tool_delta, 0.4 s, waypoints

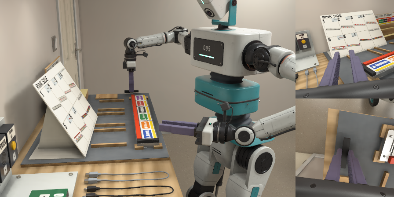R -99 487 1851, 0 100 0, 9 0 -100, 15. L 50 402 1045, -94 0 33, 33 0 94, 24. Base. Camera 531, 0 28 96, 100 1 0

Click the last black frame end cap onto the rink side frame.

R500500473500500500485 L500500500500500500500 B500500500
